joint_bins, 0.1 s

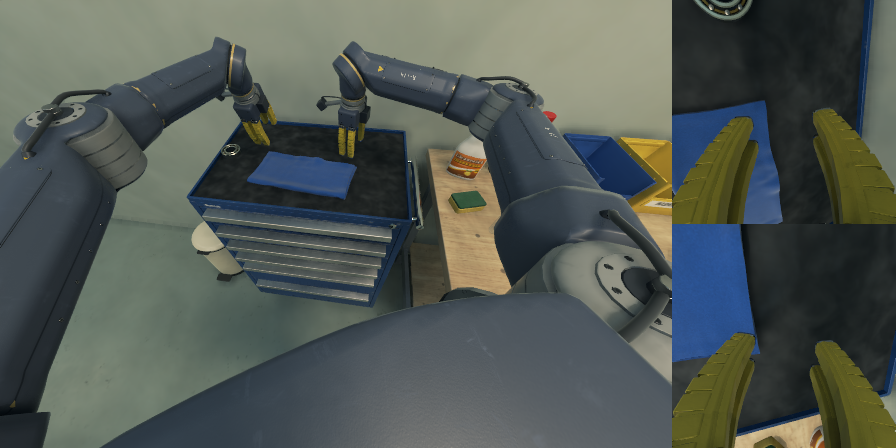R joints 81 46 -79 92 -143 116 -36, 663 -335 1024, 12 -9 -99, 66 -73 15, 61. L joints 91 -3 -93 44 -115 80 -101, 811 -89 1050, 30 -20 -93, 76 -54 36, 60. Camera 87 -29 1475, 54 -23 -81, -40 -92 0

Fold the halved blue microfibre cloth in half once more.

128 127 130 130 126 135 147 139 133 137 126 142 130 136 130 138
